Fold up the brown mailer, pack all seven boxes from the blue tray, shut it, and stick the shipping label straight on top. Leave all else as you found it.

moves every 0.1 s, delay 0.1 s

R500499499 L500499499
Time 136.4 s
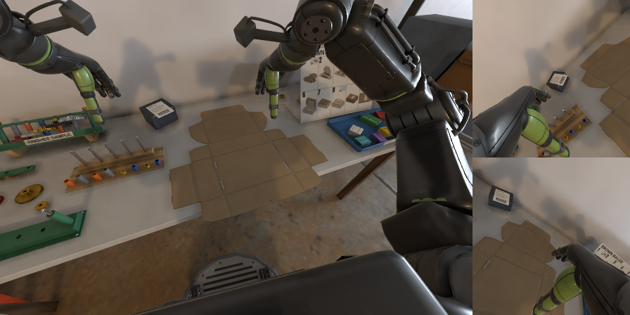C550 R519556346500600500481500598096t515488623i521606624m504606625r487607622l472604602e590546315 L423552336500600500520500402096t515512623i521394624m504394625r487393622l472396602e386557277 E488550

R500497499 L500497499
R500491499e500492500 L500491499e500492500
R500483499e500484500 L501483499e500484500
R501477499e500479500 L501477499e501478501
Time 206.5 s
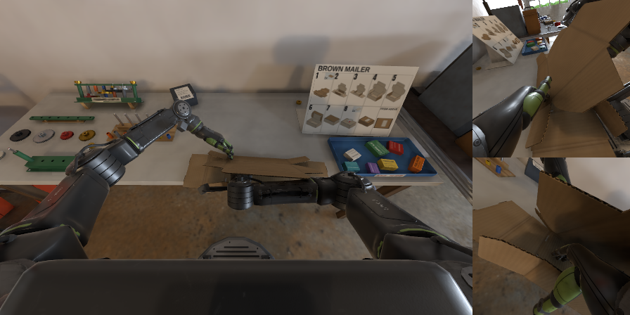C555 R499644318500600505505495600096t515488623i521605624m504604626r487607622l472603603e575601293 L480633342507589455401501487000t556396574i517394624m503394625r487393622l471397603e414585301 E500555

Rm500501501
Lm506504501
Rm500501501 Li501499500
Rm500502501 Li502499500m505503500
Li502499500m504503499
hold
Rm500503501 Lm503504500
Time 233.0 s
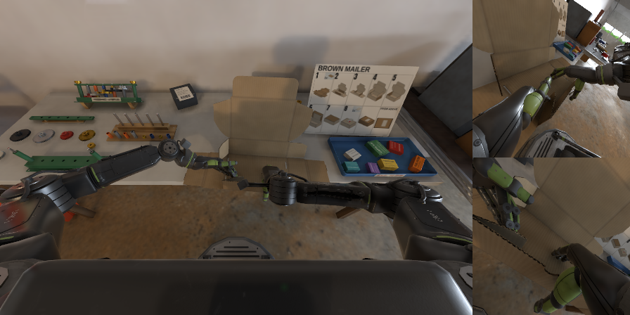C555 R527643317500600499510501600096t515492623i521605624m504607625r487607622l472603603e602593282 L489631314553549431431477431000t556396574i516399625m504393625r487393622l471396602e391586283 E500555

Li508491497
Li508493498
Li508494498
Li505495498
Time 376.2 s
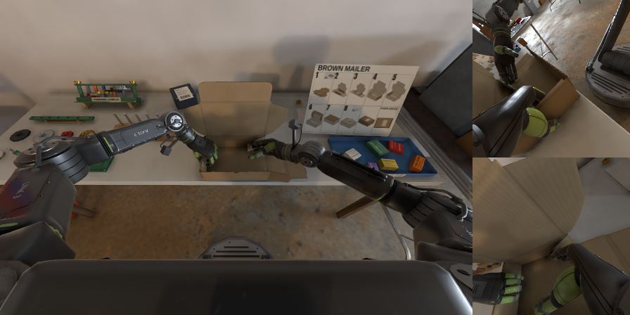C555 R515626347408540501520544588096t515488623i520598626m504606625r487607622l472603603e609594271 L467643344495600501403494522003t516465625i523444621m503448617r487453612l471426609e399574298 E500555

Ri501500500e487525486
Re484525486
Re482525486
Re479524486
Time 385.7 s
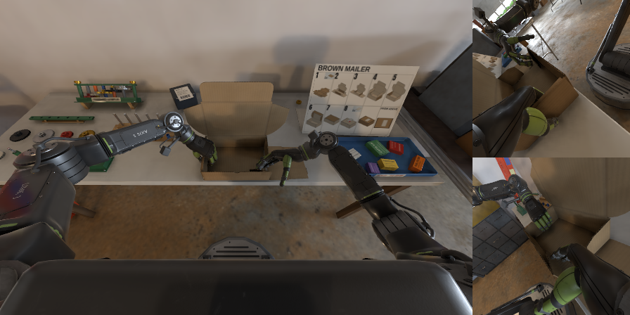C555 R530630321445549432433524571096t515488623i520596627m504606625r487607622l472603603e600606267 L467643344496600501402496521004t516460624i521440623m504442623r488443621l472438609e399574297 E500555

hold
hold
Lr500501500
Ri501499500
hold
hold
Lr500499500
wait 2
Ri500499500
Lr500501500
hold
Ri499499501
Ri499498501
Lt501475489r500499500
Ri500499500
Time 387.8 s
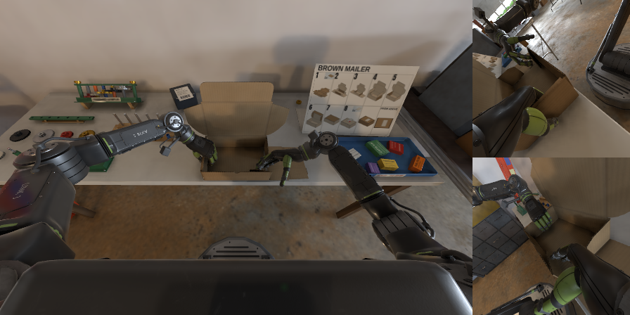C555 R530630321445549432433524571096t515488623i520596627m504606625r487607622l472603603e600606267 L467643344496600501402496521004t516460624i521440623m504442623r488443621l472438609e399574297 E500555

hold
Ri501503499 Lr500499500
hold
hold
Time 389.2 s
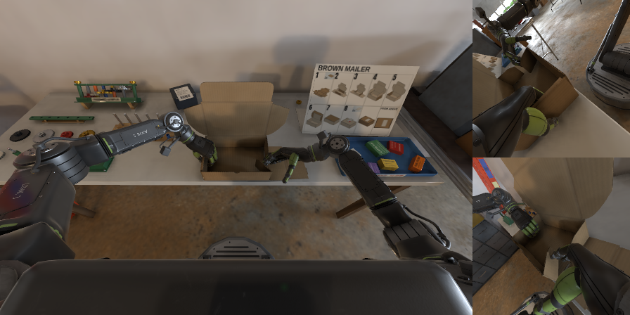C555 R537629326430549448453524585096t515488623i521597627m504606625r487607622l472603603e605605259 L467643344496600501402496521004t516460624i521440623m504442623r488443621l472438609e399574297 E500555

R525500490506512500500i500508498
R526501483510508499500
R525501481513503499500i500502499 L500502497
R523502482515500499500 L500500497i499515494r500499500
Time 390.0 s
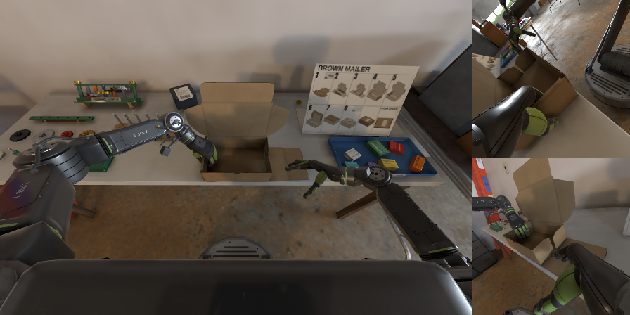C555 R557632314426564477463490592096t515488623i521604625m504606625r487607622l472603603e613601230 L467643343495600501403495523004t515460624i520440623m504442623r488444621l472439609e399574297 E500555

R517506485515498499500 L499500497500502500500i500517493r500499500
R517506486515498499500 L499500497500502500500
R517506487516498499500
R516507487516499499500
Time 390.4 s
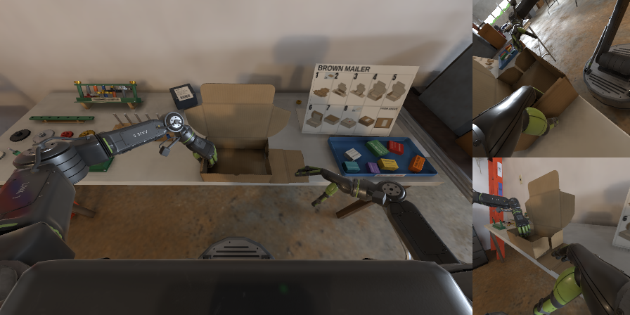C555 R565636309428569492461469587096t515488623i521604625m504606625r487607622l472603603e609603219 L467643342495600501403495525004t515460624i521440623m504442624r488443621l472439609e399574297 E500555

R516507488515499499500 Lr500501500
R516507489515498498500
R516507490516498498500
R516508490516498499500
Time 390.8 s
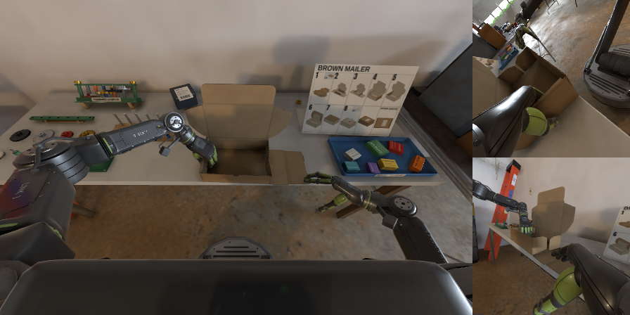C555 R571639305429571505459453578096t515488623i521604625m504606625r487607622l472603603e604606214 L467643342495600501403495525004t515460624i521440623m504442624r488444621l472439609e399574297 E500555

R516508491516498499500 Lr500499500
R516509492516499499500
R515510493515499499500
R515512493515498498500e495505504
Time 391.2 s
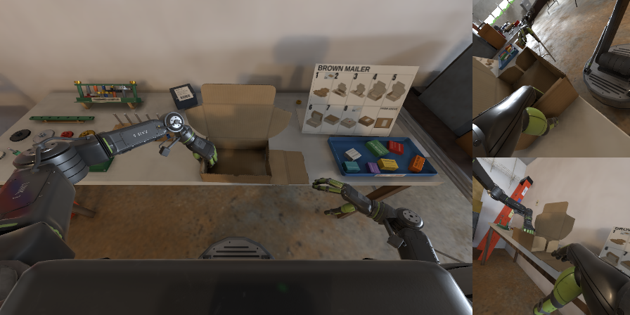C555 R579643302430568523456434561096t515488623i521604625m504606625r487607622l472603603e597611213 L467643342495600501403495525004t515460624i521440623m504442624r488443621l472439609e399574297 E500555

R515513495515498498500 Lr500501500
R515515496516498499500
R514518497516499499500
R512520498515499498500
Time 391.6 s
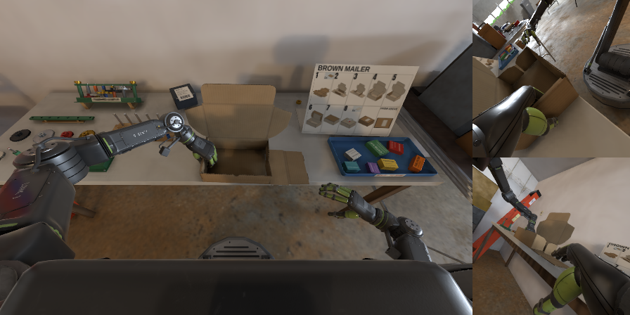C555 R586650300431562537454422543096t515488623i521604625m504606625r487607622l472603603e595614218 L467643342495600501403495525004t515460624i521440623m504442624r488444621l472439609e399574297 E500555

R507525500512499498500 Lr500499500
R504527502508499499500
R500524502504499499500
R498517502
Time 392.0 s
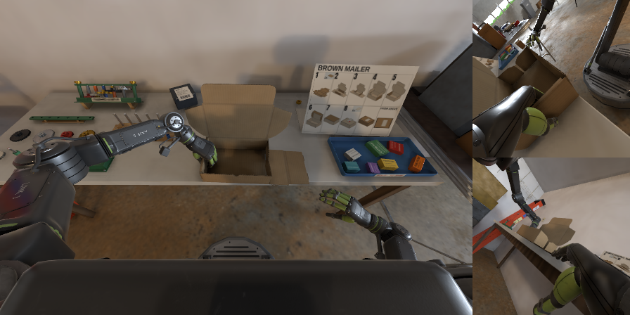C555 R588661301431557545452418531096t515488623i521604625m504606625r487607622l472603603e594617228 L467643342495600501403495525004t515460624i521440623m504442623r488443621l472439609e399574297 E500555

R498508501 Lr500501500
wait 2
R500499499
Lr500499500
hold
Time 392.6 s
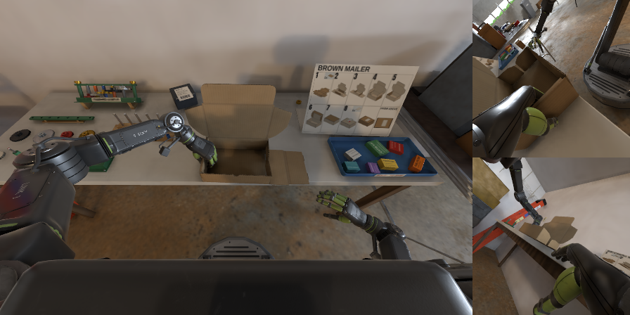C555 R588663302431558544452418532096t515488623i521604625m504606625r487607622l472603603e594617229 L467643342495600501403495525004t515460624i521440623m504442623r488443621l472439609e399574297 E500555

hold
hold
Lr500501499
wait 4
L499500499500503500500
L498500499500505500500
L498500499501505500500
L498500499501505500500
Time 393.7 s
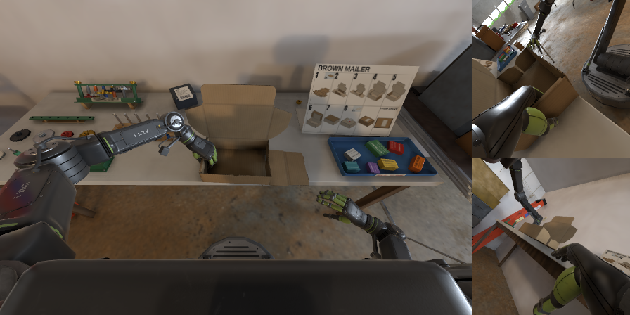C555 R588663301431558544452418532096t515488623i521604625m504606625r487607622l472603603e594617229 L466643342495600501404495529004t516459624i521440623m504442624r488444620l472439609e399574298 E500555

L497500498500506500500
L497500498500506500500
L498500499500505500500
L498500499500505500500
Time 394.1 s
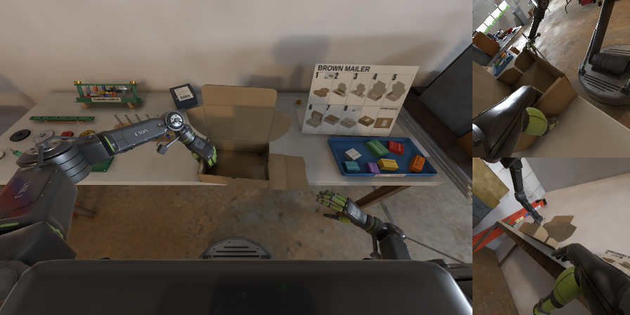C555 R588663301431558544452418532096t515488623i521604625m504606625r487607622l472603603e594617229 L466643341495600502407495536004t516460624i521440623m504442624r488444620l472439609e400574298 E500555

L498502499
L499503499500502500500
L499505499
L498506499
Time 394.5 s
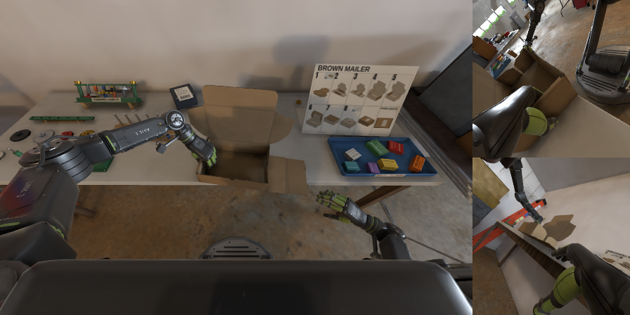C555 R588663302431558544452418532096t515488623i521604625m504606625r487607622l472603603e594617229 L465643342496600502408495539004t516460624i521440623m504442623r488444620l472439609e401574299 E500555

L498507499i500515494
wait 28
Lt499474488
hold
hold
hold
hold
hold
R487502502 L498506498500501502500
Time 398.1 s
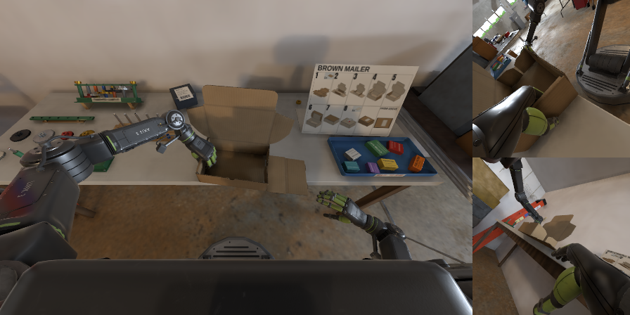C555 R588663302431558544452418532096t515488623i521604625m504606625r487607622l472603603e594617230 L466643342496600502408496539004t517460624i522440623m504442623r488444620l472439609e401575299 E500555

R475504504 L499506499501501504500
R470505505 L499506499501500505500
R471504506 L498506498500500505500
R471504506e487505494 L498506499500501505500
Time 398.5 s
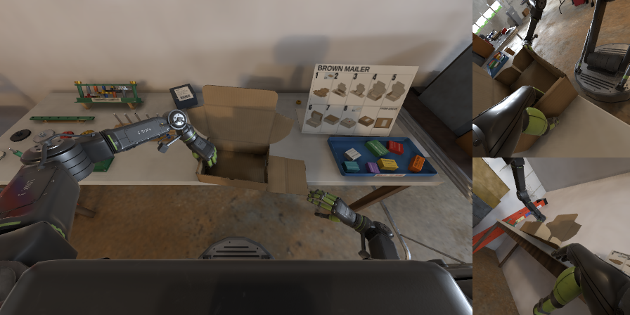C555 R577665304431558544452418532096t515488623i521604625m504606625r487607622l472603603e587620227 L466643342491600503408491539004t517460624i522440623m504442623r488444620l472439609e402574300 E500555

R473502505e489504493 L499507499501501504500
R484486504e495501489 L498507499501501503500
R496470502500498500500
R501465503500497500500
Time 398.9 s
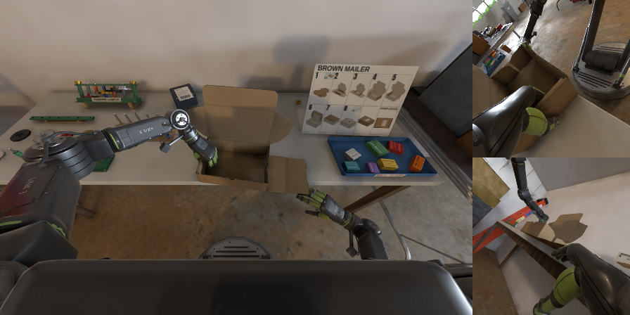C555 R570660306431558544451418531096t515488623i521604625m504606625r487607622l472603603e585620223 L466643342488599504409487539004t517460624i522440622m504442623r488444620l472439609e403573301 E500555

R500466504499496499500m499501500
R497466505499494497500
R494466505498493496500
R491466508498494496500 Lm500499501
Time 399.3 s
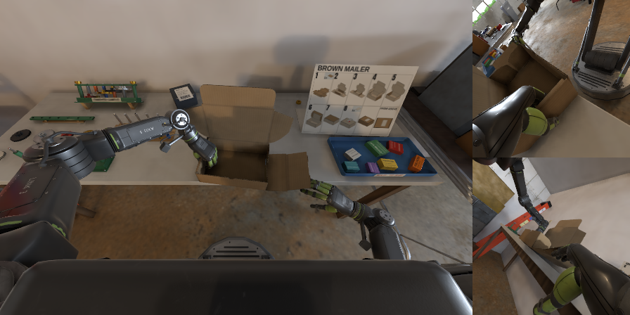C555 R569646307430562537445421529096t515488623i521604625m504606625r487607622l472603603e590617220 L466643342488599504409487539004t517460625i522441622m504443623r488444620l472439609e402573301 E500555

R489467510498494497500
R486469510498494497500e514493507
R483472508498495496500
R481476507498495496500
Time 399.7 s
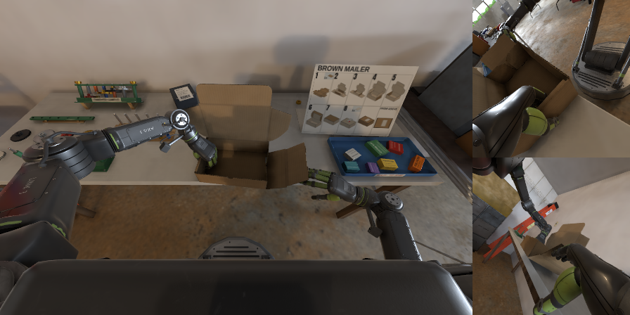C555 R563633310431567528439426526096t515488623i521604625m504606626r487607622l472603603e596615223 L466643342488599504409488539004t517461625i522441622m504443623r488444620l472439609e402573301 E500555

R481478507499495496500
R480481508499496496500
R479484508499496496500i500503499
R479486508499496496500i500504499
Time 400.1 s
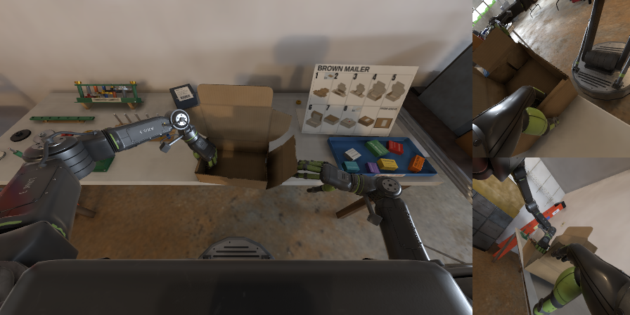C555 R556626313433571523433430523096t515488623i521603625m503607625r487607622l472603603e598614226 L466643342488599504409487539004t517461625i522441622m504443623r488444620l472439609e402573301 E500555

R480488507499496496500
R481490508499495496500i500504498
R482492507499495496500
R485494506499497496500i500505498
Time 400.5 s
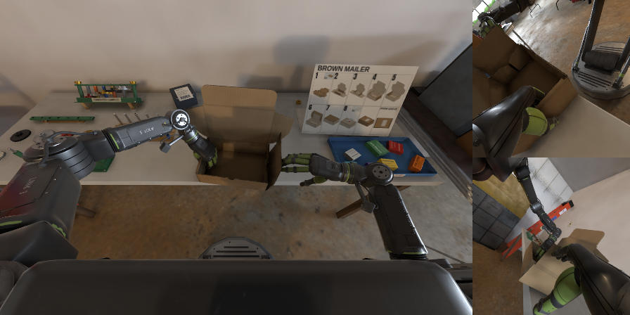C555 R547621316437576516426435519096t515488623i521604625m503606625r487607622l472603603e600613235 L466643342488599504409487539003t517460625i522441622m504443623r488444620l472439609e402573301 E500555

R488496505499498497500i500504499m501500500
R493498503i500502499
Ri500502499
hold
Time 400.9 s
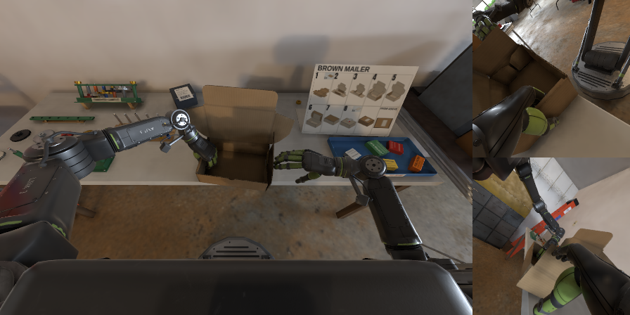C555 R544620317439578514424437518096t515488623i521606624m504606625r487607622l472603603e601613238 L466643342487599504409487539003t517460625i522441622m504443623r488444620l472439609e402573301 E500555

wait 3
R498500501
hold
hold
R499499501i501500500
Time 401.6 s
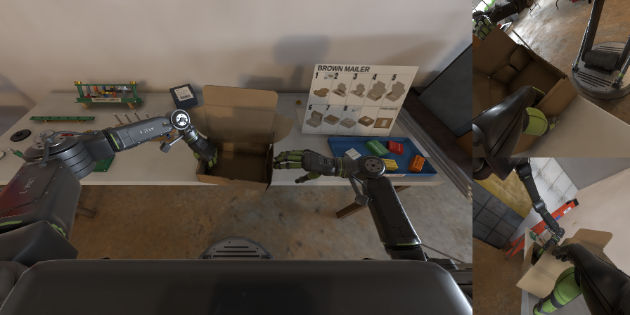C555 R544620318439578515425437518096t515488623i522606624m504606625r487607622l472603603e600613238 L466643342487599504409487539003t517460625i522441622m504443623r488444620l472439609e402573301 E500555

hold
Ri500499500
Ri499498500
Ri499496501
hold
Ri500500501
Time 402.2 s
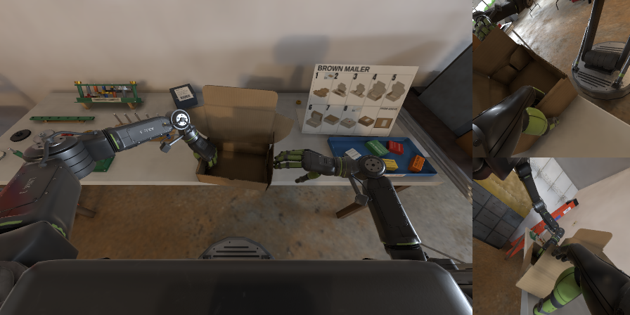C555 R544620318439578515425437518096t515488623i521603624m504606625r487607622l472603603e600613238 L466643342487599504409487539003t517460625i522441622m504443623r488444620l472439609e402573301 E500555

Ri500502500m499501500
Ri500503499
hold
Lt498473487
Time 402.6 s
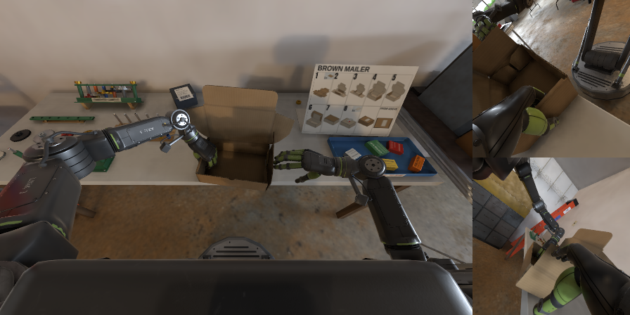C555 R544620318439578515425437518096t515488623i521603625m504606625r487607622l472603603e600613238 L466643342487599504409487539003t517460625i522441622m504443623r488444620l472439609e402573301 E500555

hold
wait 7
R488493503500499499500t500508502i500498500m500496500r500495500l500496502
R477487507500498498500t500517502i500490500m500488500r500488500l500490505
R476490508499497497500t500516501m500489500r500488500l500490505
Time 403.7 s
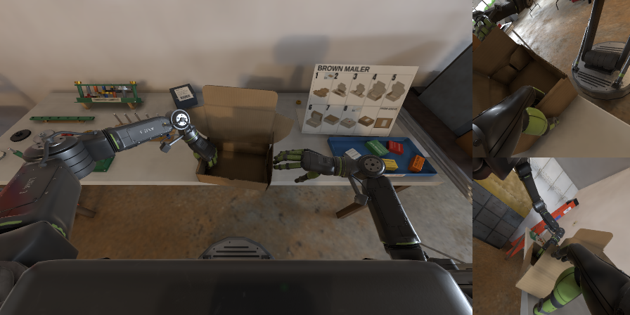C555 R540618319439578514424438517093t515493624i521599626m504602625r487603622l472600605e600613242 L466643342487599504409487539003t517460625i522440622m504443623r488444620l472439609e402573301 E500555

R480497506499498497500t500511500i500494499m500488500r500488500
R481503506499498497500t500503500i500494499m500495500r500495500l500496502
R482506506499498496500t500502500i500497500m500495500r500495500l500496501
R484507506499498494500t500501500i500502500m500499500r500496500
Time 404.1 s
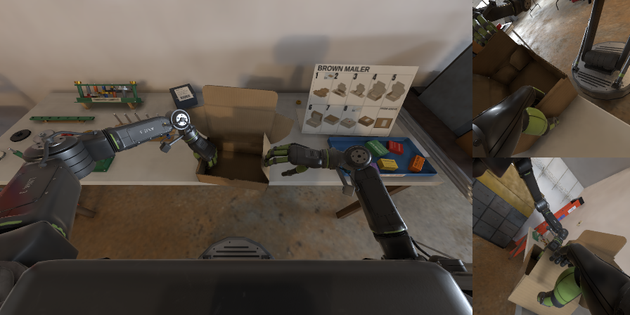C555 R533617321442581511421441515068t515506625i521589626m504590625r487591622l472592608e598613247 L466643342487599504409487539003t517460625i522440622m504443623r488444620l472439609e402573301 E500555

R486508505499498493500t500507500i500500501m500499500
R488509505499499492500t501515499i500495500m500497500
R489510504499500492500t501521498i500490500m500495500 Lm500498502
R491511503499500492500t500494500i500499499m500498500l500501499
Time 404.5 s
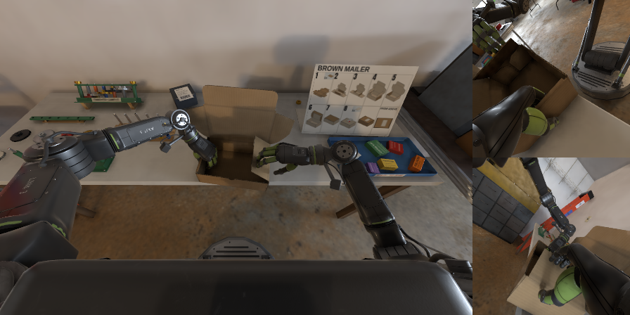C555 R527621323451587508414450514054t516517624i521585626m504587625r488587622l473585610e597613254 L466643342487599504409487539003t517460624i522440622m504443623r488444620l472439609e402573301 E500555

R494511502499500492500m500499500
R495512501499500492500t499484500
R497509501499500494500t500494500l500502499
R499505501499500496500t500499500
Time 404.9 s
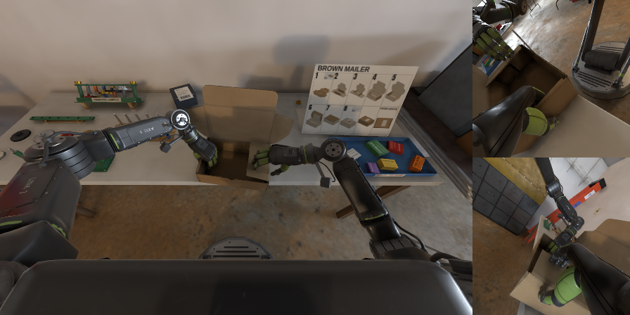C555 R525626324461592506409460515063t515507624i521586625m504585625r488587622l474582611e596613257 L466643342488599504409487539003t517460624i522440622m504443623r488444620l472439609e403573301 E500555

Rl499503499
R500500500
hold
hold
R500505500500500497500
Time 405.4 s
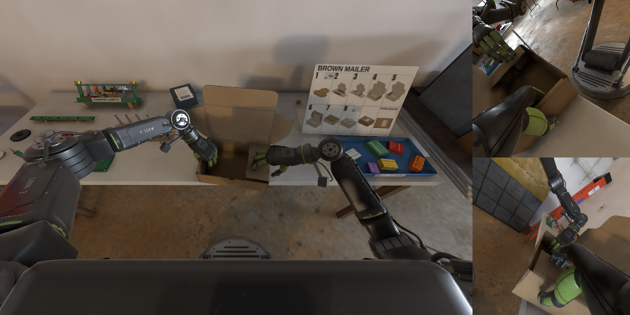C555 R525627324463593506408463515064t515507624i521586625m504586625r488587622l474581611e597612257 L466643342488599504409487539003t517460624i522440622m504443623r488444620l472439609e403573301 E500555

R500510501499500494500
R501512501499500492500m500499500
R502512502499500491500
R503512502498500490500
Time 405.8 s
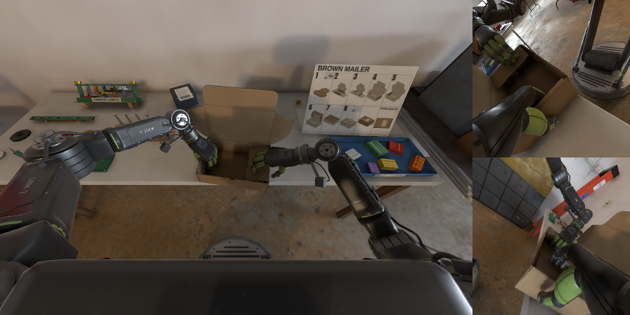C555 R526631324471596505406471515064t515507624i521586625m504587625r488587622l474581611e597612259 L466643342488599504409487539003t517460624i522440622m504443623r488444620l472439609e403573301 E500555

R503511502498501490500
R503511502499501491500
R503511502499500491500
R503511503498500491500m499498501
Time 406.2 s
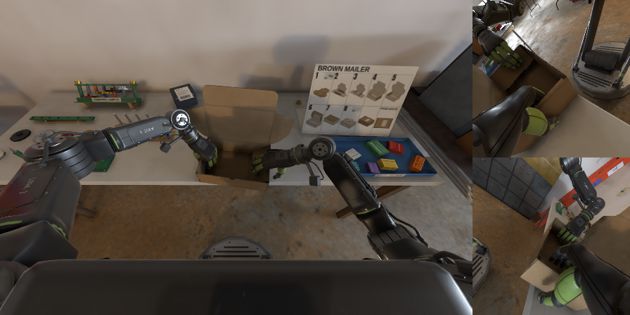C555 R528636325484599503403484516065t515507624i521587625m504587625r488587622l474581611e597611262 L466643342488599504409487539003t517460624i522440622m504443623r488444620l472439609e403573301 E500555

R502510503498500492500i499498501
R502508502499500493500
R501507501499500493500m500498500
hold
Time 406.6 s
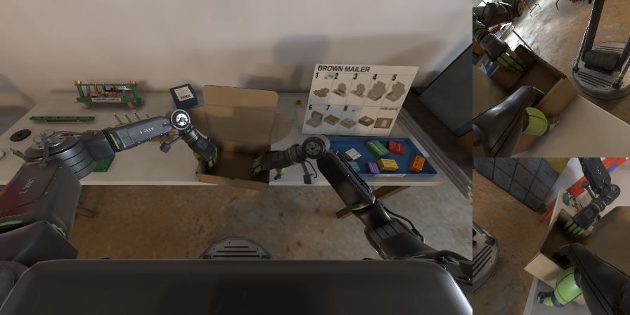C555 R529640326496600501401496516064t515507624i521586626m503586626r488587622l474581611e596610265 L466643342488599504409487539003t517460624i522440622m504443623r488444620l472439609e403573300 E500555

hold
R501500500
Ri500499499m500499499
hold
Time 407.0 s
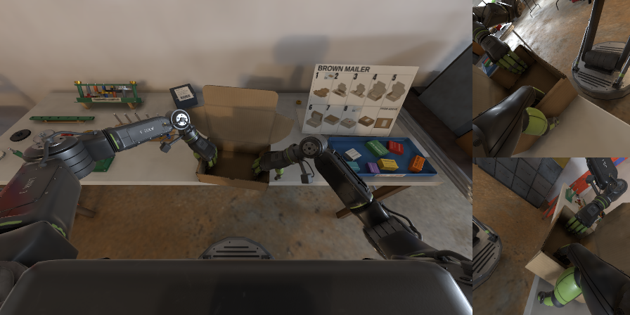C555 R530641326498600500401498516064t515507624i520586626m504586626r488587622l474581611e595610266 L466643342488599504409487539003t517460624i522440622m504443623r488444620l472439609e403573300 E500555

hold
Rt501510500i500501500m500501500r500491500
Rt502521500r498490501
Rt502522500i500499500m500499500r499495500
Rt502520499i501489501m500491501r500489500
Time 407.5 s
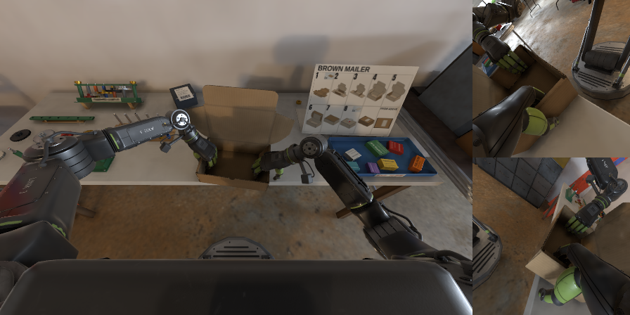C555 R530641326498600500401498516051t517521625i521587625m504587625r486582622l474581611e595610265 L466643342488599504409487539003t517460624i522440622m504443623r488444620l472439609e403573300 E500555

Rt502520498i503494502m499494503r499489500
Rt502518497i502486499m500487497r499488498
R500499500t502516496i501486498m500487497
Rt502522492i500486498m501487496
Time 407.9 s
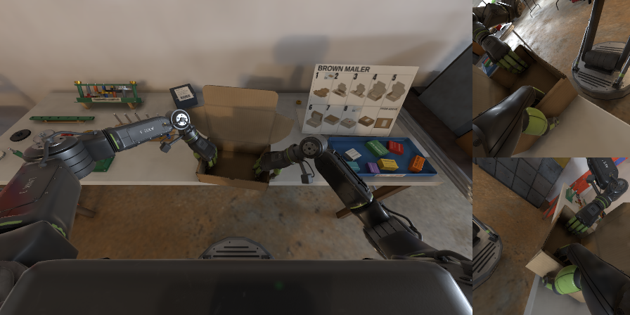C555 R530641326498600500401498516024t518538625i523577626m503577625r485575622l473581611e595610266 L466643342488599504409487539003t517460624i522440622m504443623r488444620l472439609e403573300 E500555

Rt502525491i500487498m501487496
Rt500525491i500487498
Rt499525490
Rt498525490r500495499
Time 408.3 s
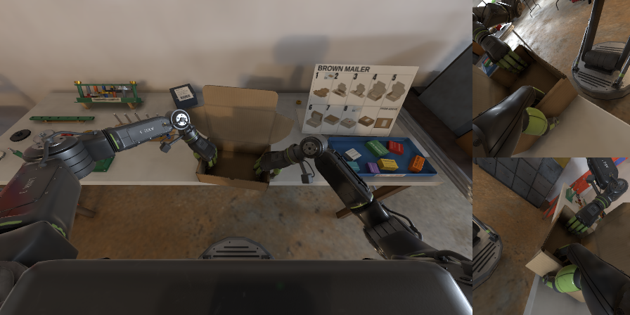C555 R530641326498600500401498516018t518540625i524573626m504573624r485573621l473581611e596610266 L466643342488599504409487539003t517460625i522440622m504443623r488444620l472439609e402573300 E500555

Rt497524490r500493498
hold
hold
hold
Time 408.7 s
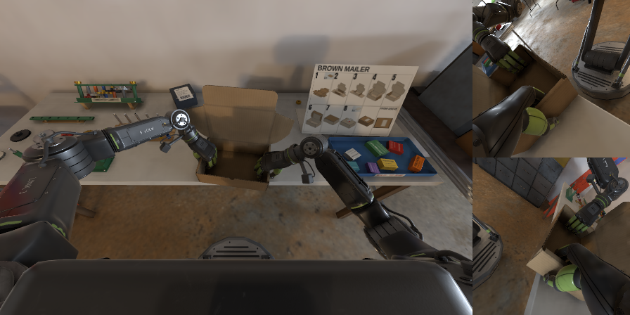C555 R530641326499600500401499516013t517542625i524570625m504570623r485569620l473581611e596610265 L466643342487599504409487539003t517460625i522440622m504443623r488444620l472439609e402573300 E500555

hold
hold
L498506498
hold
hold
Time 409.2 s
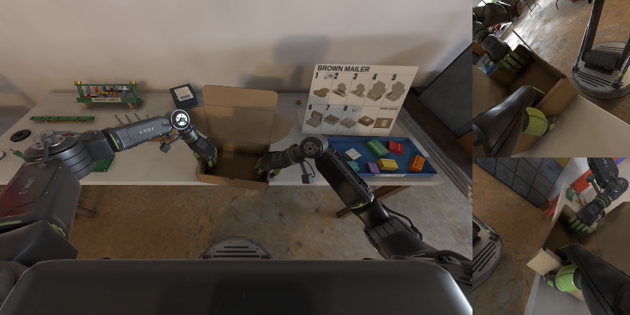C555 R530641326499600500401499516012t517542625i524569625m504569623r485569620l473581611e596610265 L466643342487599504409487539003t517460625i522440622m504443623r488444620l472439609e402573300 E500555

hold
hold
hold
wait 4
R498498500
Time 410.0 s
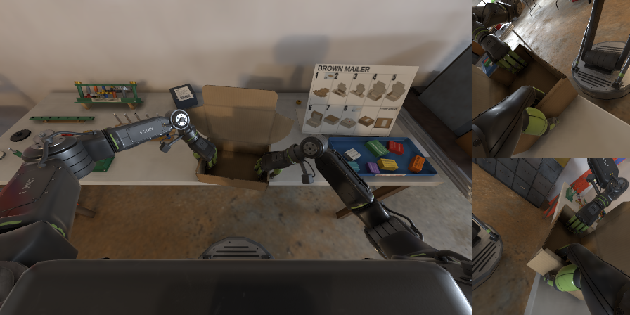C555 R530641326499600500401499516012t517542625i524569625m504569623r485569620l472582611e596610265 L466643342487599504409487539003t517460625i522440622m504443623r488444620l472439609e402573300 E500555

R500498499
R501498499
R502498500
R502497500
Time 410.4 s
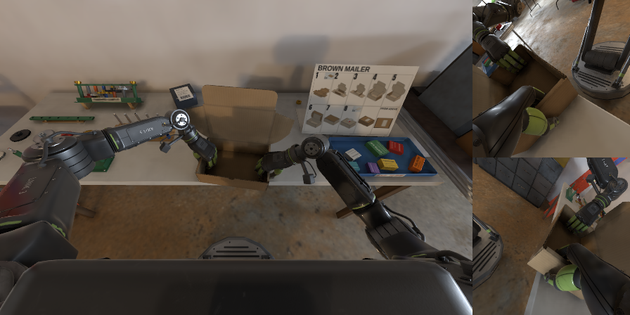C555 R531641325498600500401498516009t517545624i524569625m504569623r485569620l472582611e597609265 L466643342488599504409487539003t517460625i522440622m504443623r488444620l472439609e402573300 E500555

R503498499t496505496i499493498l501502500
Rt494500497i499491498
Rt493497498i499490498
Rt495500497i499490497m500493497r500496499
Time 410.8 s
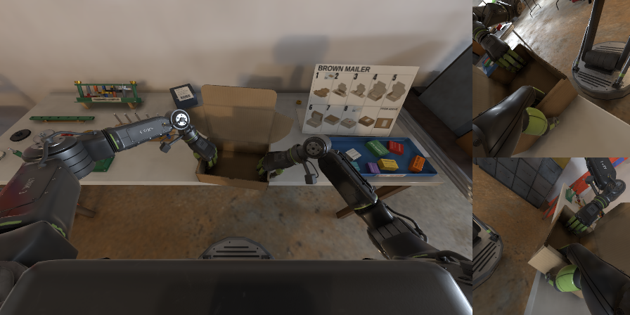C555 R532640325498600500401498516008t515546622i524568625m504568623r485568620l472583611e597609264 L466643342488599504409487539004t517460624i522440622m504443623r488444620l472439609e403573300 E500555

Rt499506496i499490497m501493497r500495498
Rt502512495i499490497m501492497r500494498
hold
Rt502506500
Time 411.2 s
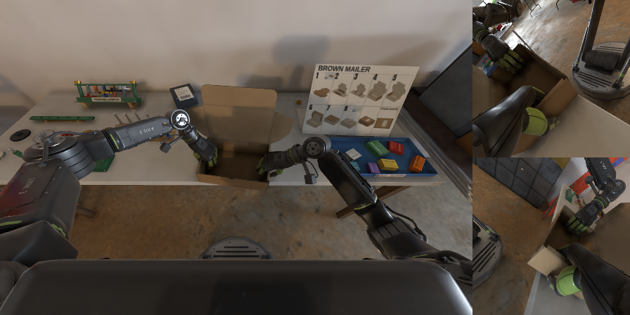C555 R532640325498600500401498516005t511546620i524565624m505565622r485565619l472583611e597609264 L466643342488599504409487539004t517460624i522440622m504443623r488444620l472439609e403573300 E500555

Rt504510500
R502500500t505510499
R502502500t507514496
R501502500t508517493
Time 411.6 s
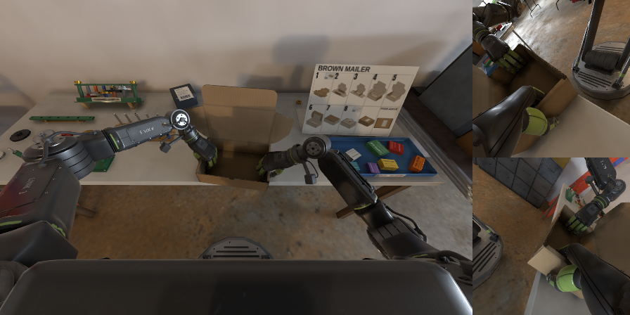C555 R532640325498600500401498516005t513546623i525565625m505566622r485566619l472583611e597609264 L466643342488599504409487539003t517460624i522440622m504443623r488444620l472439609e403573300 E500555

R500502500t507515493
hold
hold
Rt504504497i496494500m499493501r502494501l498505499
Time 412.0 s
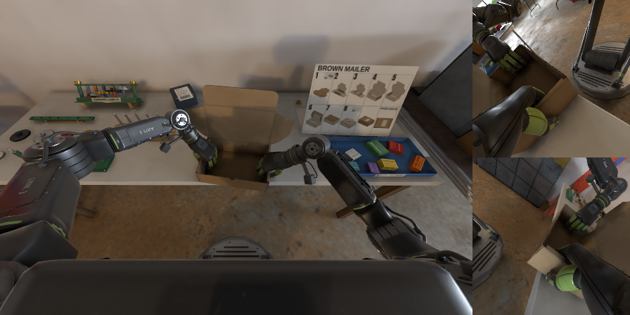C555 R532641325498600500401498516004t514546623i525565625m505566622r485566619l472583611e597609264 L466643342488599504409487539003t517460624i522440622m504443623r488444620l472439609e402573300 E500555

Ri497491498m499490497r502489497l498493501
Rt505503496i498492498r502490496l500487502
Rt506508496i499493499l500487502
Rt507514493l500487500
